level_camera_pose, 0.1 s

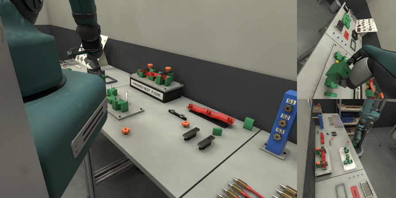R -208 265 796, 23 97 8, -37 1 93, 21, tips 16 22 124, 15 70 125, 7 45 63. Base. Camera 445, 1 42 91, 100 -3 0
R448566449523597508463501593021t500500500i500500500m500500500 B500500500

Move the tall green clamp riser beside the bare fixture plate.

R443566453522597510461500592006t501519496i503481495
